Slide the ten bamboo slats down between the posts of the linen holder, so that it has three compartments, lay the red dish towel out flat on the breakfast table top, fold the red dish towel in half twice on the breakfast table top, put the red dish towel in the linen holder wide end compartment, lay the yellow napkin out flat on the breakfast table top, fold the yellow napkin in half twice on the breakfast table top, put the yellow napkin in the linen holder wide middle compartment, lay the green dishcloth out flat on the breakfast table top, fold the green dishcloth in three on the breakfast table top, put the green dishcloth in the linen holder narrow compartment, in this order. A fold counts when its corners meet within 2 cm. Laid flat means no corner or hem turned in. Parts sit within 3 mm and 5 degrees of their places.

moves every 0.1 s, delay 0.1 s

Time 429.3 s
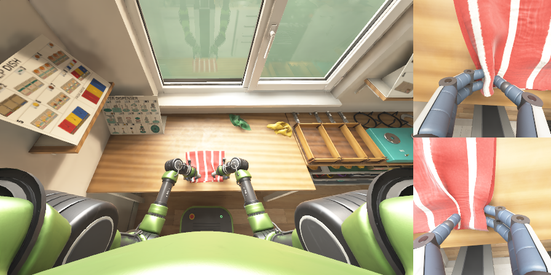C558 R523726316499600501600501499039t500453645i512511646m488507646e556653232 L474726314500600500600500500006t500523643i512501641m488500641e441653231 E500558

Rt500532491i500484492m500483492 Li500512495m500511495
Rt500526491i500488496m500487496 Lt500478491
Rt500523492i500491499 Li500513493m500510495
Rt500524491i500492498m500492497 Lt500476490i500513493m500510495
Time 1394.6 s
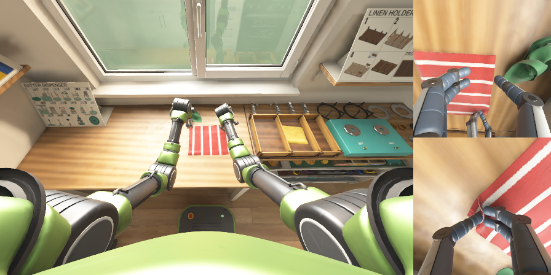C558 R531698395499600498439497420001t500492642i512510644m488510644e541637298 L472679392508600499500501600042t500530646i512471647m488471647e452642291 E500558

Rt500497502i500501501m500502502
Rt500497502i500502501m500503502
hold
Rt500497501i500502501
hold
Rt500495501i500504501m500505501
Rt500490502i500510502m500510502
Rt500487502i500513502m500513502
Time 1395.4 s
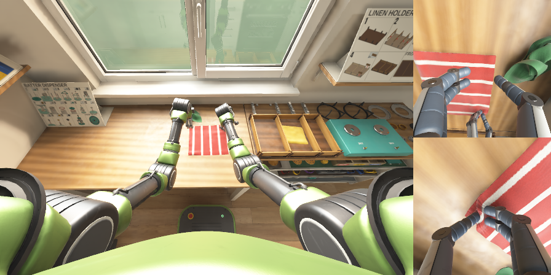C558 R532698395499600498439498420008t500487644i512512645m488512645e541637298 L472679392508600499500501600042t500530646i512471647m488471647e452642291 E500558

Rt500487501i500512501m500513501
Rt500487501i500511501m500511501
Rt500490501i500509501m500509501
Rt500491502i500508501m500507501
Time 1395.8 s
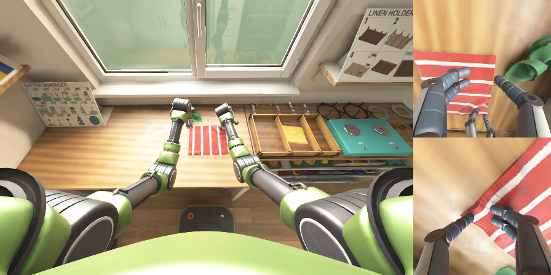C558 R532698396499600498440498420028t500477644i512522646m488523646e541637298 L472679392508600499500501600042t500530646i512471647m488471647e452642291 E500558

hold
Rt500493502
Rt500499500i500499500m500499500
R500502498t500506499i500493499m500493499
R500501498t500512497i500489498m500489498
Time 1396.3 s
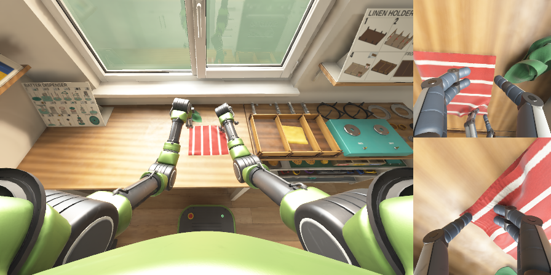C558 R532698396499600498440498420037t500474645i512528647m488528647e541637298 L472679392508600499500501600042t500530646i512471647m488471647e452642291 E500558

R500499498t500512496i500489497m500489497
R500497499t500508498i500493498m500493498
R500496499t500501500i500497500m500497500
Rt500498502i500500501m500501501
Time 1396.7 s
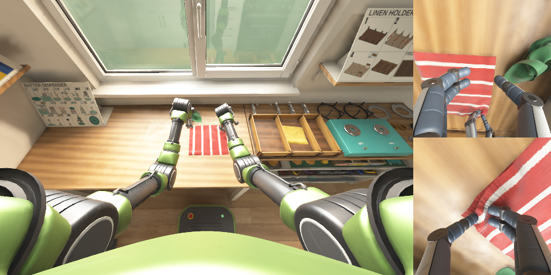C558 R531698395499600498439497420014t500486642i512517644m488517644e541637298 L472679392508600499500501600042t500530646i512471647m488471647e452642291 E500558

Rt500497502
Rt500489503i500508502m500508502
hold
Rm500506501
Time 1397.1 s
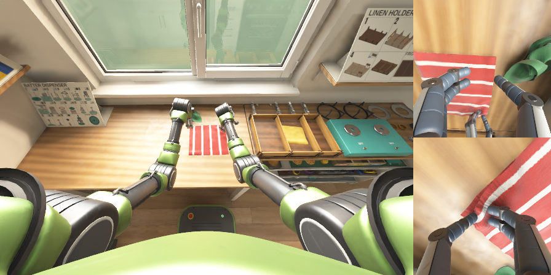C558 R531697395499600498439497420020t500481644i512518645m488519645e541637298 L472679392508600499500501600042t500530646i512471647m488471647e452642291 E500558

hold
hold
R501498500t500497500i500504500m500503500
R501497501t500496500i500505500m500505500
R502495502500500501500t500496500m500504500
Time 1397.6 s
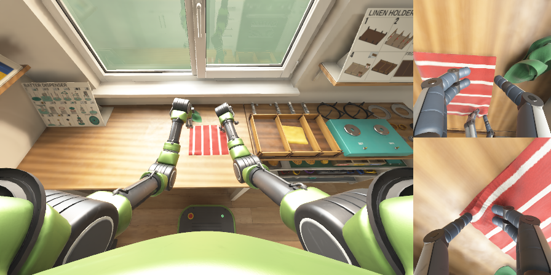C558 R532697395499600498439497420036t500473646i512526647m488526647e541637298 L472679392508600499500501600042t500530646i512471647m488471647e452642291 E500558

R502493502
R502491503
R502489503
R502487502
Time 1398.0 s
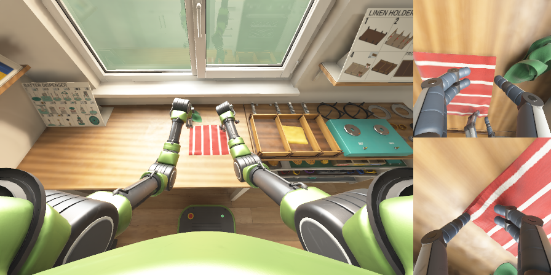C558 R532695396498600498439497420042t500470646i512529647m488529647e542637299 L472679391508600499500501600042t500530646i512471647m488471647e452642291 E500558

R501486501
R499484499500498500500
R498483498501496501500
R497482497501494501500
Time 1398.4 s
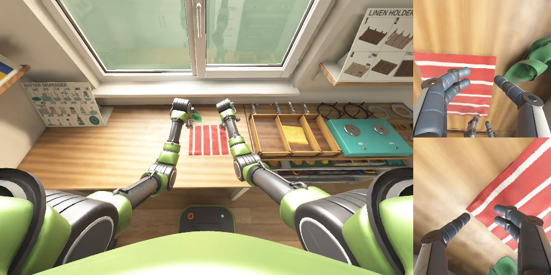C558 R532691397498600498440497420042t500470646i512529647m488529647e542636299 L472679391508600499500501600042t500530646i512471647m488471647e452642291 E500558

R496482496501494502500
R495481496501494502500
R494481495502494502500
R494483495502494502500
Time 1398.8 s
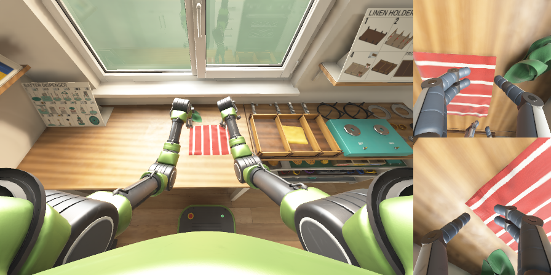C558 R531686396496600499446497416042t500470646i512529647m488529647e542637298 L472679391508600499500501600042t500530646i512471647m488471647e452642291 E500558

R495487495
R497491496
R498495498500499500500
hold
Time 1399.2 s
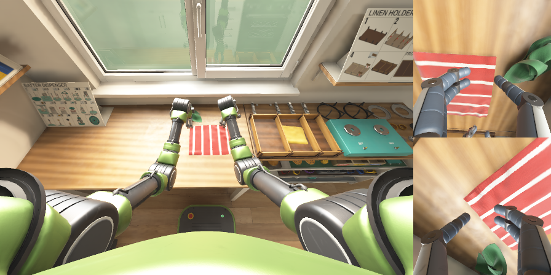C558 R529682395495600500449497414042t500470646i512529647m488529647e542639296 L472679392508600499500501600042t500530646i512471647m488471647e452642291 E500558

hold
hold
R497499495500503500500t500496500i500504500m500504500 L497498496
R494498491500507500500t500487500i500512500m500513500 L493497493501499500500
R489498485500512499500t500480500i500520500m500520500 L487495488501497500500
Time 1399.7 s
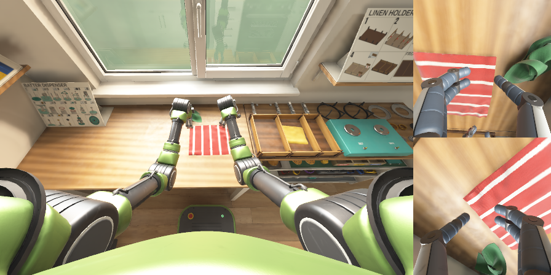C558 R529681394495600500449497414046t500468646i512531647m488531647e542638296 L472679391508600499500501600042t500530646i512471647m488471647e452642291 E500558

R486497481500516498500t500475500i500525500m500525500 L482494484501495500500
R483497479500519498500t500475500i500527500m500527500 L480494481501495500500
R483497479500520498500t500476500i500525500m500523500 L479493481501495500500
R483498480499520498500 L480493480501495500500
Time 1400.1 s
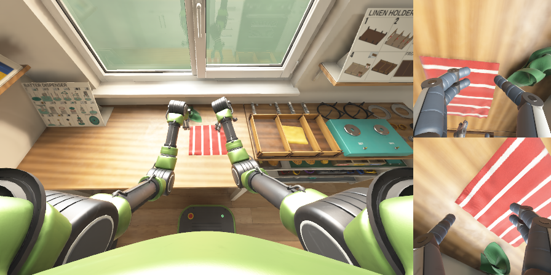C558 R525681389496600501435498424106t500438646i512561647m488561648e540640294 L466678387509600501495499600042t500530646i512471647m488471647e450644286 E500558

R484499481499520498500t500491499i500508499m500509499 L480492480501494500500
R484499482499520498500 L481492480501494501500
R486499484499521498500 L481492480500494501500
R487499484499520498500 L481493480500495500500
